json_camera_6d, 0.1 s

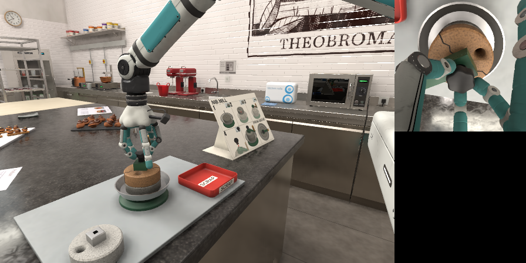R -171 65 692, 0 96 28, -99 4 -13, 30, tips 0 -23 146, 96 -31 142, 14 19 146, -13 19 146, -88 -33 144. Camera 411, -1 -96 -27
{"arm": {"position": [-0.171, 0.065, 0.692], "rotation": [0.134, 0.282, -0.950, -0.991, 0.042, -0.128], "gripper": 0.030, "thumb": [0.000, -0.023, 0.146], "index": [0.096, -0.031, 0.142], "middle": [0.014, 0.019, 0.146], "ring": [-0.013, 0.019, 0.146], "little": [-0.088, -0.033, 0.144]}}

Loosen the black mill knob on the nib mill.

{"arm": {"position": [-0.172, 0.065, 0.692], "rotation": [0.013, 0.284, -0.959, -1.000, 0.010, -0.010], "gripper": 0.016, "thumb": [0.000, -0.014, 0.142], "index": [0.096, -0.031, 0.143], "middle": [0.010, 0.012, 0.143], "ring": [-0.008, 0.012, 0.142], "little": [-0.090, -0.029, 0.145]}}
